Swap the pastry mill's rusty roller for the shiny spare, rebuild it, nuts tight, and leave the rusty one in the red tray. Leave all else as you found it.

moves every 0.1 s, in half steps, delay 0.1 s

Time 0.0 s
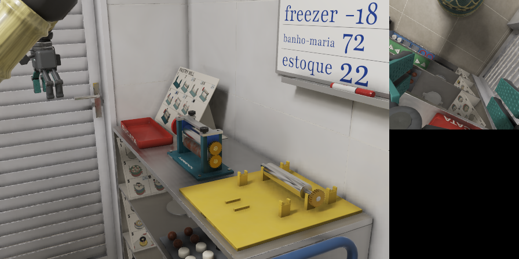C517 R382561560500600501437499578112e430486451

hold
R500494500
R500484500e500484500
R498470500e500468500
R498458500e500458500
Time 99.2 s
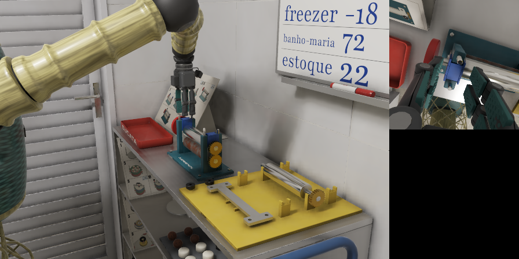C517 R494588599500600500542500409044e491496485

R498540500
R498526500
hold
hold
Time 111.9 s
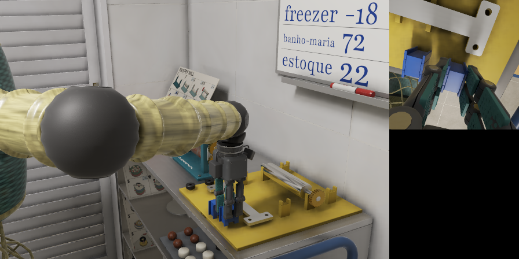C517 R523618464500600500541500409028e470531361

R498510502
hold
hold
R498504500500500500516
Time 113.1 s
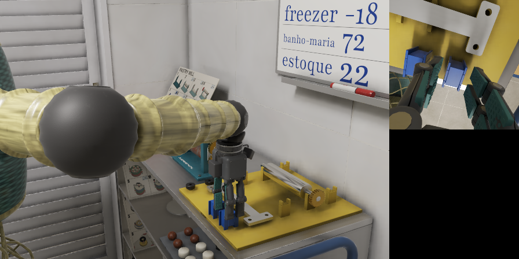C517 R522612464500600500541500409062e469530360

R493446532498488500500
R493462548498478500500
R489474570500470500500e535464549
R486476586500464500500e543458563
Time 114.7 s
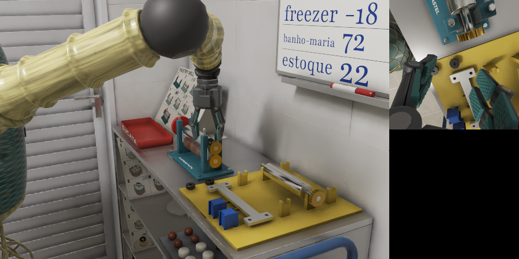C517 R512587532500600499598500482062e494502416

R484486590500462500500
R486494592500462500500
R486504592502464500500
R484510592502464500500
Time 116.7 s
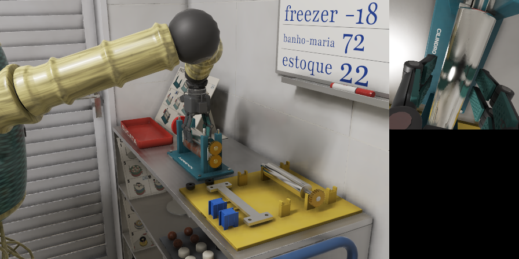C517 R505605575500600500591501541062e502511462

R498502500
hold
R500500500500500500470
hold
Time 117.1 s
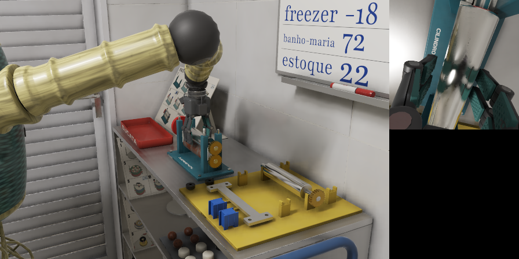C517 R505606575500600500591500541059e502511462

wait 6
R498498502
hold
hold
R498486502
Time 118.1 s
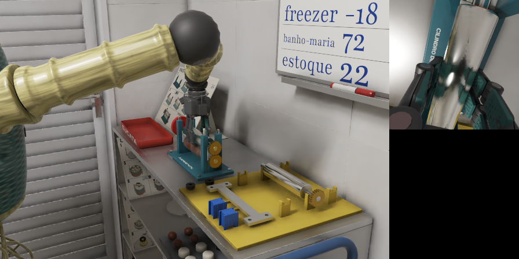C517 R505606575500600500591500541043e502511462

R498472502
R498446502
R498426500
R498416500
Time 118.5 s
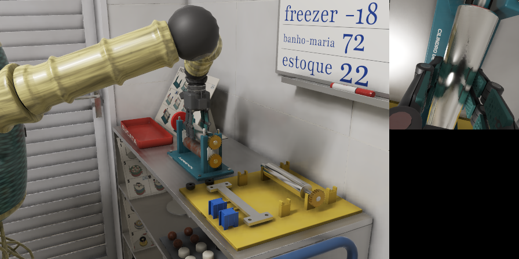C517 R505597575500600499591500541043e500507461

R500420500502500500500
R500438502
R498460500
R498478500
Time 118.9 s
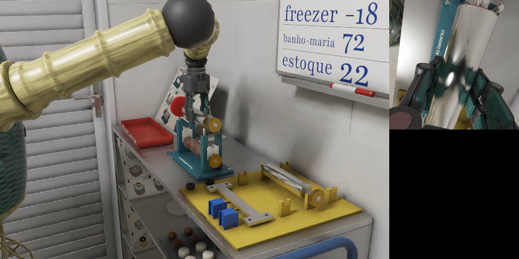C517 R505585575500600500591500541043e499501459

hold
hold
R500478500
R500460498
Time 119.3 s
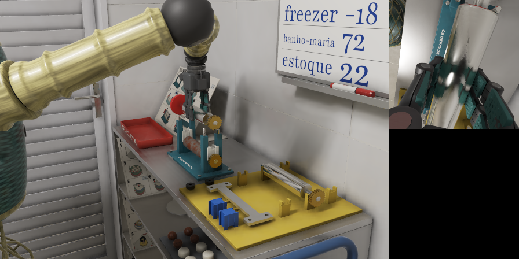C517 R505583575500600500591500541043e498501459

R506446484
R517444466
R533462443
R545486423
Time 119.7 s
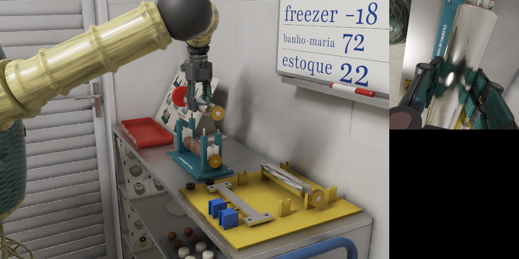C517 R509574568500600500591500542043e497497451

R552496413
R550496413
R548496413
R548496413
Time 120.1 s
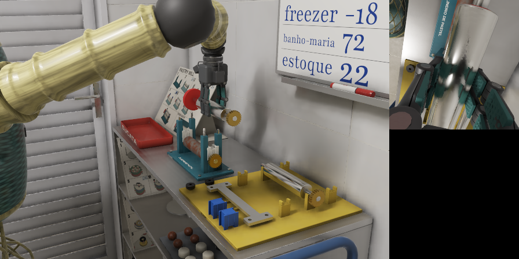C517 R521575549500600500591500542043e497500433

R550496413e493524424
R552496411
R552500411
R548502415
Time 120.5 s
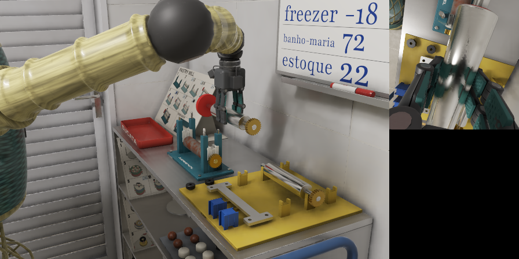C517 R532576529500600500591500542043e495505416

R546516417
R543530423
R541548431
R537558437
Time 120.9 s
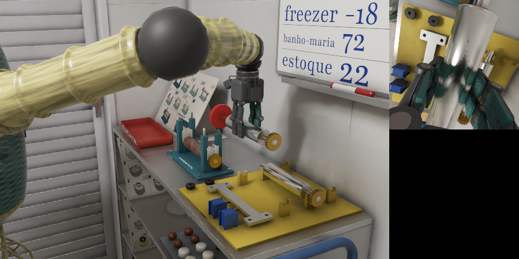C517 R542584512500600500591500542043e493511404

R531566445
R527572450
R521578462
R512580474
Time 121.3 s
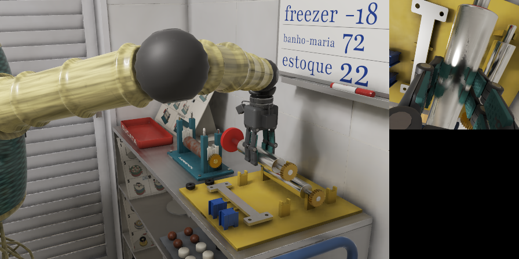C517 R549599502500600500591500541043e493517399

R504564488
R498538498
R496512502
hold
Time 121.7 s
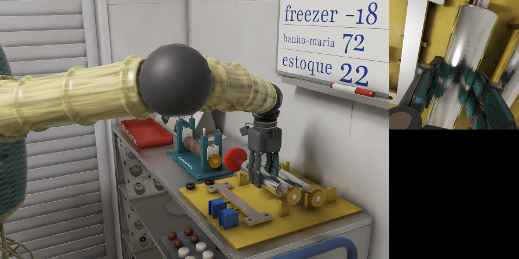C517 R550613499500600500591500541043e494523398

hold
hold
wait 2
R496490504
hold
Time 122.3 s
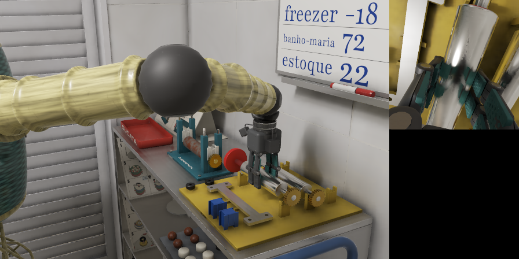C517 R550612499500600500591500541043e494523398

hold
hold
R496502500e500512494
R496510498e502514496
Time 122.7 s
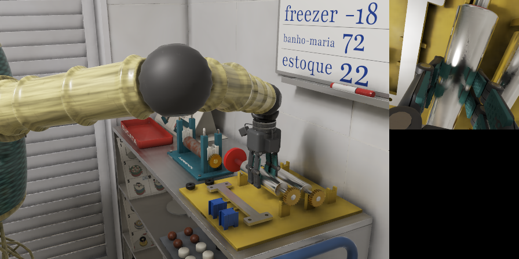C517 R550613499500600500591500541043e494524398

R496518498502500500500
R498516500
R496514500
R498506502
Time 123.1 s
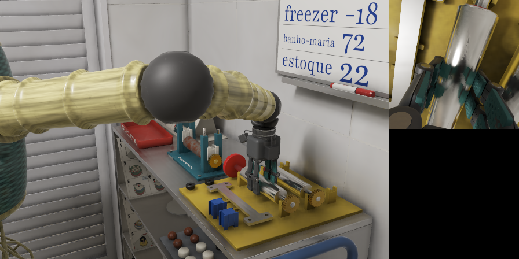C517 R550618499500600500591500541043e495526398

R498500502
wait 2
R498496502
R498500502500500500519
hold
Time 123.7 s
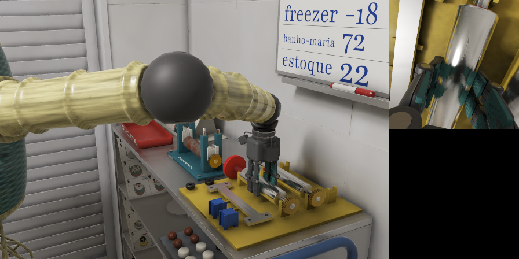C517 R550618499500600500591500541043e495526398

hold
hold
R498496500
R498482500
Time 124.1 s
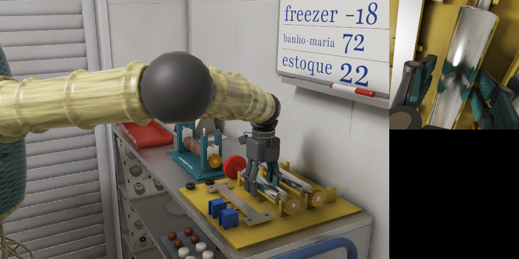C517 R550619499500600500591500541062e495526398

R498462500500500500482
R498438500
R498424502
R496428510500502500500
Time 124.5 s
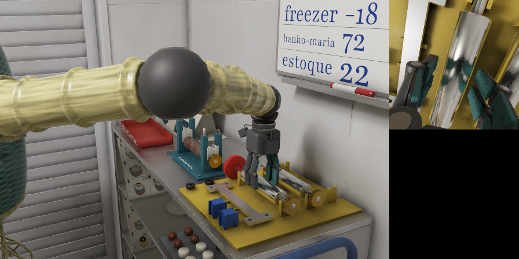C517 R549611499500600500591500541050e494523397

R490442520498506500500
R477456540498518500500
R467466559500528500500
R461468573500532500500
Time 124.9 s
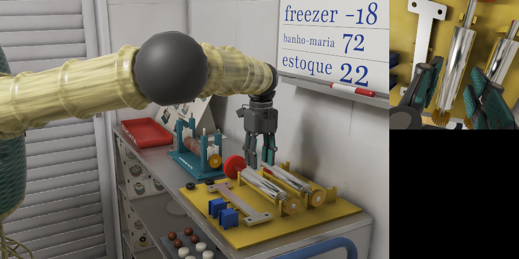C517 R547598503500600500594500535044e493518399

R457470577500534500500
R455470581500536500500e513476556
R455470581500536500500
R455470581500536500500
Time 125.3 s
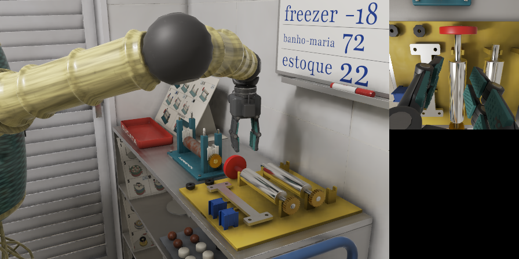C517 R538591520501600500599499510044e496511410

R454470583502536500500
R454474583502536500500
R455478581500536502500
R457484579500536500500
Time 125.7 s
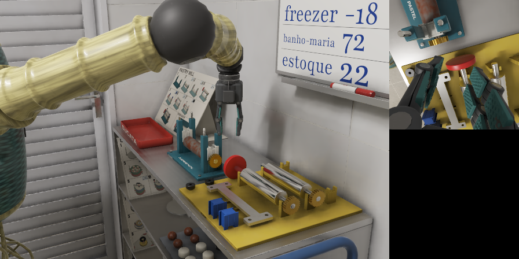C517 R527585540500600500598500479044e497503428

R455488579500536500500
R455492579500536500500
R455494581502536500500
R457496579502534500500
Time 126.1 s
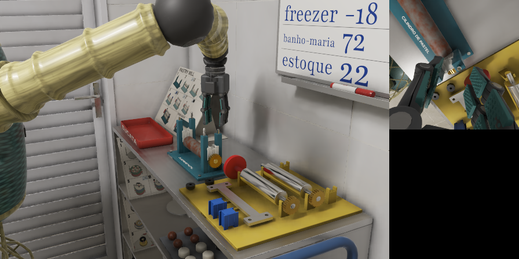C517 R517582557500600499588500453044e497497445

R455498579502536500500e497488574
R455500579500536500500
R455502581500534500500
R455502581502534498500
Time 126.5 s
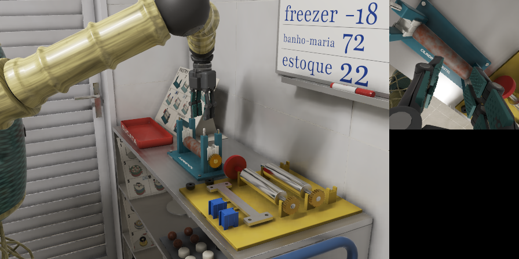C517 R508582575500600499572500431044e495494462

R455500579502536498500
R457500577502536500500
R459500575500534500500
R469502557500526500500
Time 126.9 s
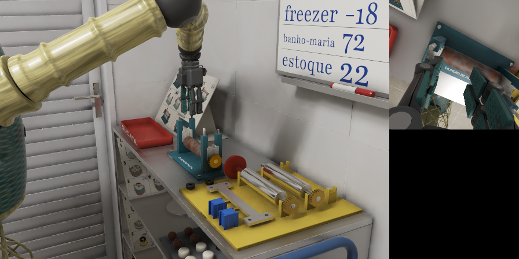C517 R498582592500600500551500414044e490491480

R479502538502516500500
R490502516
hold
R500500500500500500500
